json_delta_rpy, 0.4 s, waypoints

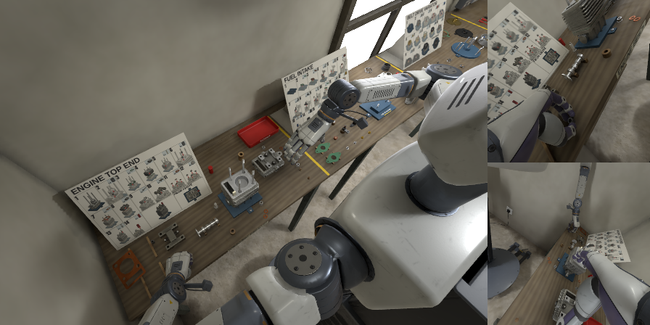R 357 -117 260, 0 0 -100, -2 100 0, 96, tips 14 -28 114, 21 121 115, 4 122 115, -13 123 112, -28 118 91. L 324 425 17, 0 0 -100, -89 46 0, 10, tips 16 -37 122, 23 -62 125, 6 -61 124, -10 -40 65, -21 -39 59. Base. Camera 88 344 950, 44 -31 -84, -58 -82 0

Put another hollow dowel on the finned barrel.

{"right": {"position": {"x": 0.0, "y": -0.1, "z": 0.1}, "thumb": {"thumb_x": 0.4, "thumb_y": -0.2, "thumb_z": -0.1}, "index": {"index_x": 0.1, "index_y": -0.2, "index_z": -0.7}, "middle": {"middle_x": 0.0, "middle_y": -0.2, "middle_z": 0.1}, "ring": {"ring_x": -0.1, "ring_y": 0.0, "ring_z": 0.1}, "little": {"little_x": 0.4, "little_y": -0.8, "little_z": 0.8}}, "left": {"position": {"x": 0.7, "y": 0.4, "z": 0.3}, "rotation": {"roll": 0.1, "pitch": -0.3, "yaw": -0.2}, "grip": 0.22, "thumb": {"thumb_x": -1.4, "thumb_y": 8.5, "thumb_z": 2.8}, "index": {"index_x": 0.9, "index_y": -2.4, "index_z": 1.2}, "middle": {"middle_x": 0.1, "middle_y": -3.9, "middle_z": 1.7}, "ring": {"ring_x": -0.1, "ring_y": -0.3, "ring_z": 0.8}, "little": {"little_x": 0.1, "little_y": -0.1, "little_z": 1.0}}, "base": {"forward": 0.1, "left": -0.4, "turn_left": -0.1}}
